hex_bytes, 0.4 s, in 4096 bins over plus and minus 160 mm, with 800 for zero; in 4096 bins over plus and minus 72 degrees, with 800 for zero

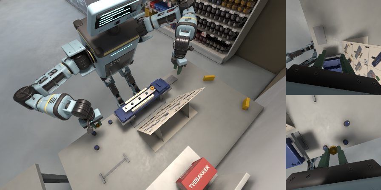R -323 728 286, 0 100 0, -84 0 -55, 24. L 186 648 631, 1 100 1, 28 0 -96, 45. Base. Camera 887, -6 83 56, 100 7 0

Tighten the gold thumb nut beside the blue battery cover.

86A3525B880F7F6542FFF2EF95A8527FC7F5760973800800800
